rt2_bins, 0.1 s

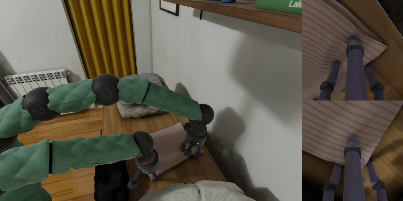R 431 456 17, -1 21 -98, 88 47 9, 56. L 533 638 16, -9 5 -99, 87 48 -5, 57. Camera 632 164 645, -44 67 -59, 85 53 -3

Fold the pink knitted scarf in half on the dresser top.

0 127 130 128 127 128 128 214 127 128 128 128 129 128 138
